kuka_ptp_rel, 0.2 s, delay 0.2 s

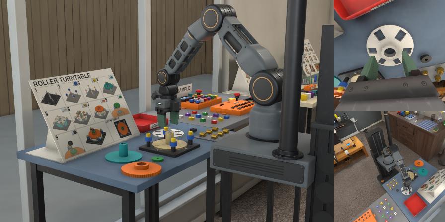R joints 11 40 99 0 41 1, 528 -92 51, 0 0 -100, -20 -98 0, 58. Torso joints 490. Base. Camera -470 1409 496, 54 -81 -22, -83 -56 0

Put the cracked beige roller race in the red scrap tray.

PTP_REL {A1 -3.46, A2 -6.75, A3 8.42, A4 0.28, A5 -5.30, A6 -1.00}
GRIP(46.4)
